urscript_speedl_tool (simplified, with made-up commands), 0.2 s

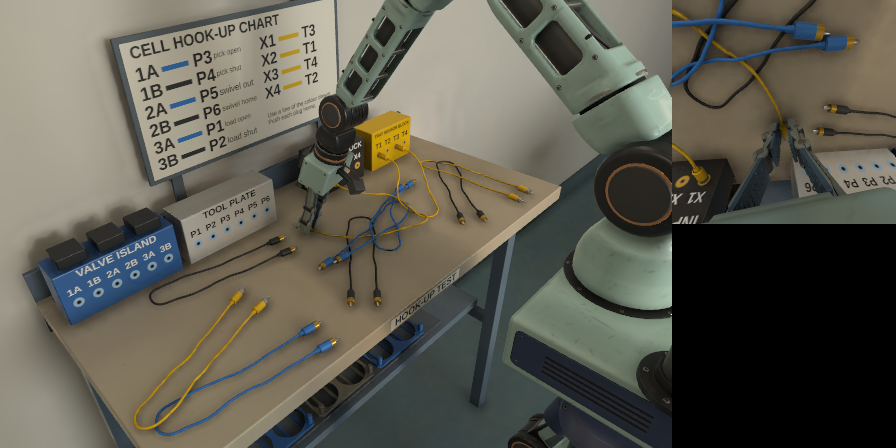R -81 597 910, -29 94 17, -50 0 -86, 13. Base. Camera 620, -2 55 83, 100 4 0

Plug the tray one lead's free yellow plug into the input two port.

speedl(in_tool([0.000, 0.000, 0.000, 0.00, 0.00, 0.00]), a=5)
rq_move(255)
set_base([0.000, 0.000, 0.00])
